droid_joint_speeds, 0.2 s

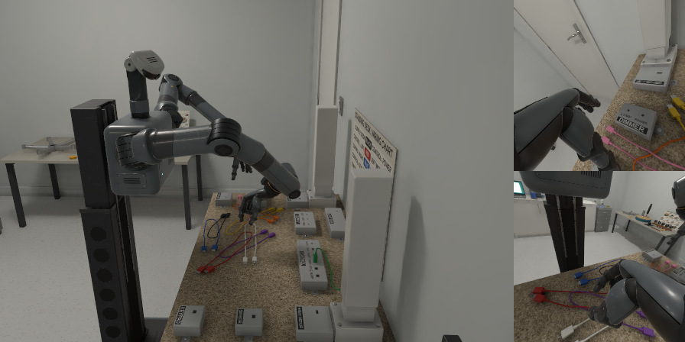R joints 101 34 -127 78 -22 75 83, 422 -51 137, -27 -36 -89, -69 72 -8, 14, tips 17 26 123, 25 67 125, 6 44 74, -13 40 66. L joints 60 123 -85 138 -132 58 -69, 370 412 148, 10 -6 -99, -56 -83 -1, 96, tips 17 13 122, 29 -106 123, 6 -107 125, -18 -107 121. Torso joints 646. Base. Camera 497 -1399 808, -3 94 -34, 100 3 0

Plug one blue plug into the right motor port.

[0.08, -0.28, -0.01, 0.07, -0.20, 0.15, -0.08, 0.86, 0.000, 0.000, 0.000, 0.000, 0.000, 0.000, 0.000, 0.000, 0.000, 0.000, 0.000, 0.000, 0.00, 0.00, 0.00, 0.00, 0.00, 0.00, 0.00, 0.00, 0.000, 0.000, 0.000, 0.000, 0.000, 0.000, 0.000, 0.000, 0.000, 0.000, 0.000, 0.000, 0.000, 0.000, 0.000, 0.00]
